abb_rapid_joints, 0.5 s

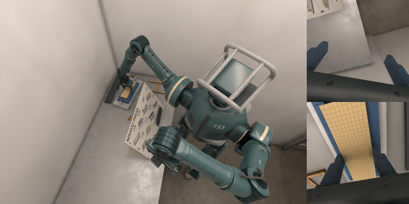R joints -4 128 -74 103 -40 29 -67, 96 -636 71, -17 -6 -98, 38 -93 -1, 55. L joints 122 2 -77 64 -65 115 -109, 415 -28 455, 0 0 -100, 0 100 0, 110. Torso joints 448. Base. Camera 549 47 1073, -41 -37 -83, -67 74 0
T_ROB_R: MoveAbsJ [-4.4,127.7,-74.2,102.9,-39.8,29.1,-67.0], vmax, fine, tool0;
T_ROB_R: g_MoveTo 54.7;
T_ROB_L: MoveAbsJ [121.7,2.1,-76.8,64.2,-65.3,114.8,-108.7], vmax, fine, tool0;
T_ROB_L: g_MoveTo 110.0;
Set_torso [447.5];
Set_base [0.0,0.0,0.0];

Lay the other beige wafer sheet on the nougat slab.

T_ROB_R: MoveAbsJ [-4.6,127.1,-74.1,102.5,-39.8,28.9,-66.6], vmax, fine, tool0;
T_ROB_R: g_MoveTo 52.6;
Set_base [-0.1,0.2,0.0];
